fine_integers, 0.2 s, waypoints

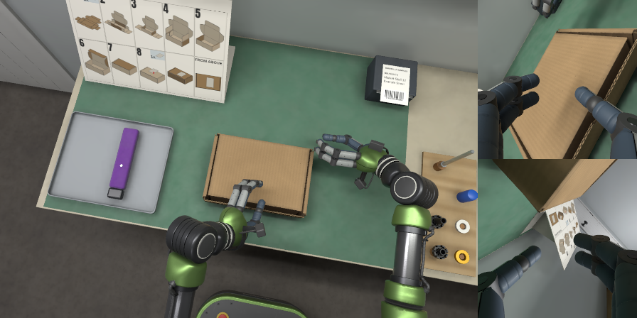R 701 -40 889, 26 93 -25, -70 36 61, 37, tips 0 -27 145, 12 27 146, -12 27 146. L 536 104 899, 78 -36 -50, -62 -41 -67, 41, tips 0 29 146, 12 -29 147, -12 -28 147. Base. Camera 391 128 1760, 25 4 -97, 19 -98 1
70112,-3951,88931,-6204,19693,13351,3730,0,-2742,14517,1151,2660,14639,-1152,2737,14615,53621,10439,89889,-20176,15557,-14249,4057,0,2920,14601,1151,-2857,14695,-1152,-2839,14698,0,0,0

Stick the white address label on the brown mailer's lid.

72060,-5533,89138,-3509,19910,13736,2791,0,-2243,14415,1152,2326,14588,-1151,2516,14555,54578,12161,90452,-18734,17322,-14049,2974,0,2321,14601,1151,-2261,14695,-1152,-2240,14698,5,-3,1
